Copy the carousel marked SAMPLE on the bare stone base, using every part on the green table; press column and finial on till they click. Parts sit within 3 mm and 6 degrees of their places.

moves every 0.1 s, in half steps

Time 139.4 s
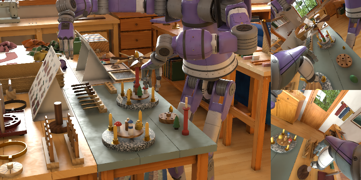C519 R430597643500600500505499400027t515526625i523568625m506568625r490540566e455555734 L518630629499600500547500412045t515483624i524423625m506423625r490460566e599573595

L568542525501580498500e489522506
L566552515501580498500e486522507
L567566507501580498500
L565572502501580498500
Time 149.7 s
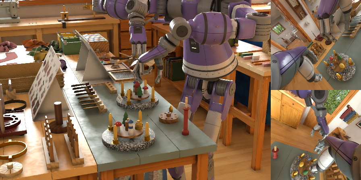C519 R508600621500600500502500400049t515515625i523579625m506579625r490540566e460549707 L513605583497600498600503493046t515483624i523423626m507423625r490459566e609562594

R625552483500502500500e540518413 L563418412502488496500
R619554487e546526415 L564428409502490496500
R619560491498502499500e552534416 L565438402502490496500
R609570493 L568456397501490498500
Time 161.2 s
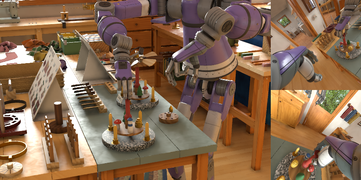C519 R490631607501600495505495400010t515535624i524560625m506560624r490544556e463561701 L538597546500600500600500505046t515483624i523423626m507423625r490459566e616557594

R500506500
R500506500
R500506500
R500504500
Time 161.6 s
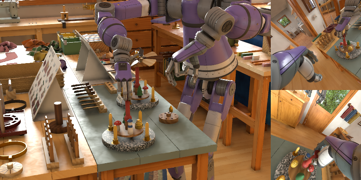C519 R490632607501600495505495400010t515535624i524560625m506560624r490544556e463562701 L538597546500600500600500505046t515483624i523423626m507423625r490459566e616557594

R500504500
R500504500
R500506500
R500506500
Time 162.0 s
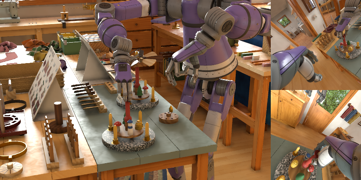C519 R490633607501600495505495400010t515535624i524560625m506560624r490544556e463563701 L538597546500600500600500505046t515483624i523423626m507423625r490459566e616557594

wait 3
R499506502
R499508502
hold
R499508502
hold
hold
R499496502
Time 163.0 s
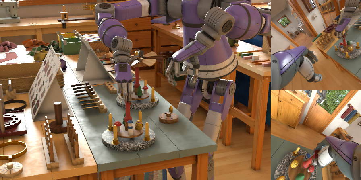C519 R490633607501600495505494400009t515536624i524560625m506560624r490544556e463563701 L538597546500600500600500505046t515483624i523423626m507423625r490459566e616557594

R499484502
R500474500
R500470500
R499482502
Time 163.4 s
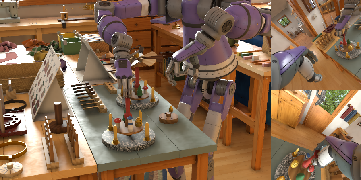C519 R490629607501600495505495400010t515536624i524560625m506560624r490544556e463561701 L538597546500600500600500505046t515483624i523423626m507423625r490459566e616557594

R500492500
R500498500
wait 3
R498502499502500501500
R498504499
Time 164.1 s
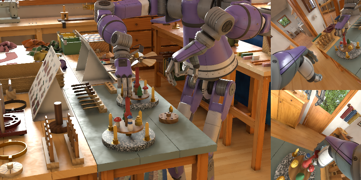C519 R490628607501600495505495400010t515535624i524560625m506560624r490544556e463560701 L538597546500600500600500505046t515483624i523423626m507423625r490459566e616557594

R498504499
R500504500
R500506500
R502506501
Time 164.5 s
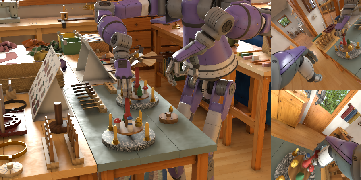C519 R490630607501600496505496400010t515535624i524560625m506560624r490544556e463561701 L538597546500600500600500505046t515483624i523423626m507423625r490459566e616557594

R500506500
R500504500
R500506500t501514495i498490496m500495498
R502506501
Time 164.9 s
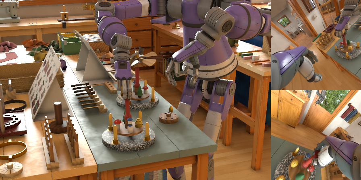C519 R490631607501600496505496400010t515535624i524560625m506560624r490544556e463562701 L538597546500600500600500505046t515483624i523423626m507423625r490459566e616557594

R501506503
R499504502
R500504500
R500506500
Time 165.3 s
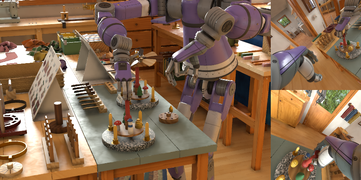C519 R490632607501600496505496400010t515535624i523560625m506560624r490544556e463562701 L538597546500600500600500505046t515483624i523423626m507423625r490459566e616557594

R500506500
R500504500
R500504500
R500504500
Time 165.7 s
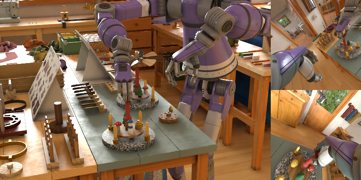C519 R490633607501600496505496400009t515535624i523560625m506560624r490544556e463563701 L538597546500600500600500505046t515483624i523423626m507423625r490459566e616557594

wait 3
R499504502
R499506502
hold
R500508500
hold
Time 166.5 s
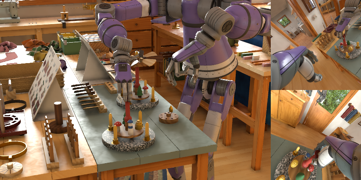C519 R490633607501600495505495400009t515535624i523560625m506560624r490544556e463563701 L538597546500600500600500505046t515483624i523423626m507423625r490459566e616557594

Rt503514495i498490497
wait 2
R499494502e500488500
R499484502
R498472499
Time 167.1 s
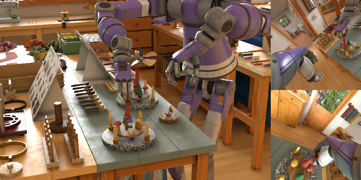C519 R490632607501600496505496400010t515535624i523560625m506560624r490544556e463562700 L538597546500600500600500505046t515483624i523423626m507423625r490459566e616557594

R499472502
R499480502
R500492500
hold
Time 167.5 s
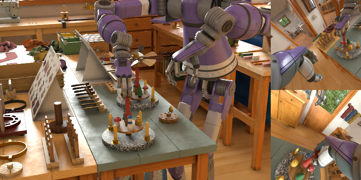C519 R490628607501600496505496400010t515535624i523560625m506560624r490544556e463560701 L538597546500600500600500505046t515483624i523423626m507423625r490459566e616557594

hold
hold
R500500500502500501500
R501502498504500502500
R503506499
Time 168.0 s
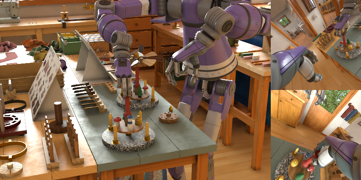C519 R490628607500600497505497400010t515535624i523560625m506560624r490544556e463559700 L538597546500600500600500505046t515483624i523423626m507423625r490459566e616557594

R502506501
R500506500
R500506500
R500506500
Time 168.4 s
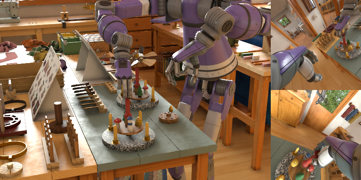C519 R490630607500600497505497400010t515535624i523560625m506560624r490544556e464560700 L538597546500600500600500505046t515483624i523423626m507423625r490459566e616557594

R500506500
R500504500
R500504500
R499504502
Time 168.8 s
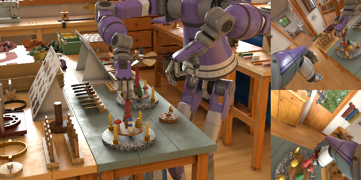C519 R490631607500600497505497400010t515535624i523560625m506560624r490544556e464561700 L538597546500600500600500505046t515483624i523423626m507423625r490459566e616557594

R499506502
R500506500
R500506500
R500506500
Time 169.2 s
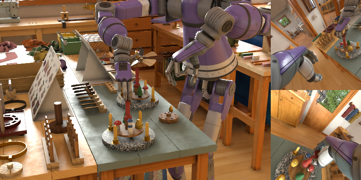C519 R490632607500600497505497400010t515535624i523560625m506560624r490544556e464562700 L538597546500600500600500505046t515483624i523423626m507423625r490459566e616557594

hold
R500504500
R500504500
R502504501
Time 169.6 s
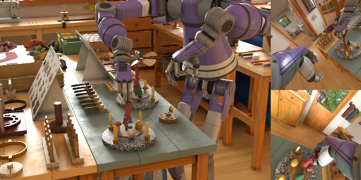C519 R490633607500600497505497400010t515535624i523560625m506560624r490544556e464562700 L538597546500600500600500505046t515483624i523423626m507423625r490459566e616557594

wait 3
R499504502
hold
R497506501
hold
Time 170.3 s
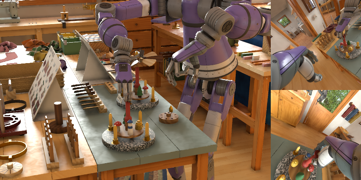C519 R490633607500600497505497400010t515535624i523560625m506560624r490544556e464563700 L538597546500600500600500505046t515483624i523423626m507423625r490459566e616557594

R499508502
hold
hold
R499506502502500501500
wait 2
R497496501
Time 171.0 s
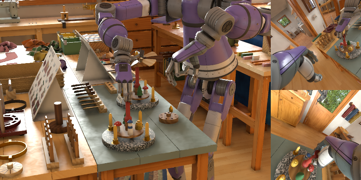C519 R490633607500600497505497400010t515535624i523560625m506560624r490544556e464563700 L538597546500600500600500505046t515483624i523423626m507423625r490459566e615557594

R499484502
R500472500e497478501
R501468498
R500480500
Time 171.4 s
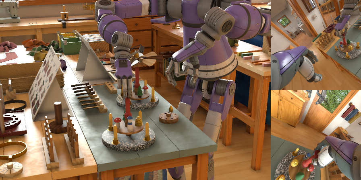C519 R490628607500600497505497400010t515535624i523560625m506560624r490544556e463559700 L538597546500600500600500505046t515483624i523423626m507423625r490459566e615557594

Rt501514496i498489496m500496499
hold
hold
hold
hold
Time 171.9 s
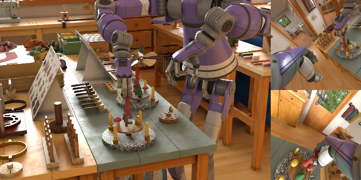C519 R490628607500600497505497400010t515535624i523560625m507560625r490544556e463559700 L538597546500600500600500505046t515483624i523423626m507423625r490459566e616557594

R500504500
R500508500
R500512500499500502500
R500512500
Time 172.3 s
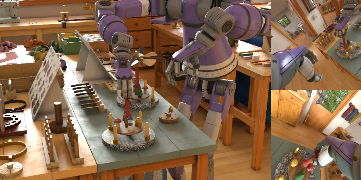C519 R490630607499600497505497400010t515535624i523560625m507560625r490544556e463560700 L538597546500600500600500505046t515483624i523423626m507423625r490459566e616557594

R502512501
R500510500
R500508500
R500504500
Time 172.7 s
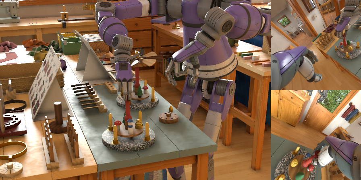C519 R490632607499600497505497400010t515535624i523560625m507560625r490544556e464561700 L538597546500600500600500505046t515483624i523423626m507423625r490459566e616557594

R500504500
hold
R500502500
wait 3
R500500500t501507498i499494498m500498499
Rt501500500i500499500m500499500
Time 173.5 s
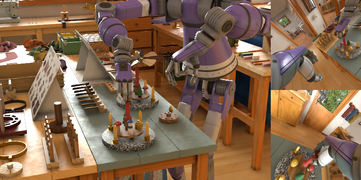C519 R490633607499600497505497400010t515535624i524560625m507560625r490544556e464562699 L538597546500600500600500505046t515483624i523423626m507423625r490459566e616557594

Rt500499500i500501500m500501500
Rt500499500i500502500m500502500
Rt500498500i500502500m500503500
Rt500498500i500503500m500503500
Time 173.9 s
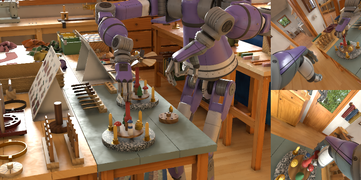C519 R490633607499600497505497400015t515533624i524562625m506562625r490544556e464562699 L538597546500600500600500505046t515483624i523423626m507423625r490459566e616557594

Rt500491500i500508500m500508500r500498504
Rt500486500i500513500m500513500r500497506
Rt500485500i500514500m500514500r500497507
Ri500509500r500499505
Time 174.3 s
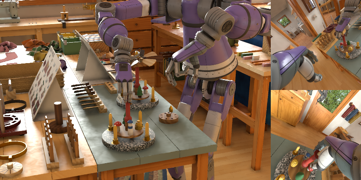C519 R490633607499600497505497400040t515520625i524575625m507575625r490541561e464562699 L538597546500600500600500505046t515483624i523423626m507423625r490459566e616557594

Rr500500504
hold
Rr500500502
hold
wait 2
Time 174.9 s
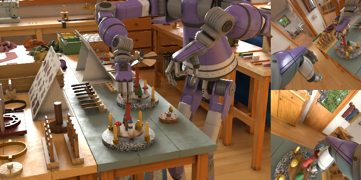C519 R490633607499600497505497400049t515515624i524579625m507579625r490540566e464562699 L538597546500600500600500505046t515483624i523423626m507423625r490459566e616557594

R500488500 L501484512t500499500i500501500m500501500
R500476500 L501470531
R500466500 L500478566500504500500
R502464501 L502502600500510500500
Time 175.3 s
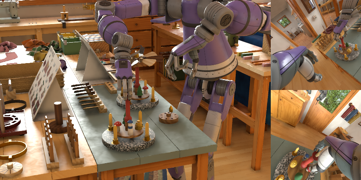C519 R490629607499600497505497400049t515515624i524579625m507579625r490540566e463560700 L538593553500600500600500504044t515483624i523423626m507424625r490459566e620556595

R500462500e498472504 L503526618502516501500
R500460500 L501542617502518501500
R500458500 L497556620503520499500
R500460500 L495564615503520499500
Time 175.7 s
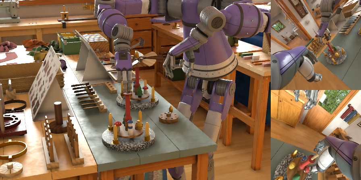C519 R490621607499600497505497400049t515515624i524579625m507579625r490540566e463555701 L538601577500600499600500492044t515483624i523424626m507424625r490459566e631559598

R500456500 L493570614502522501500
R499458502 L494570608502524501500e507516503
R491452505 L493576609502526501500e500514500
R480444510 L493574605500524500500e490522498
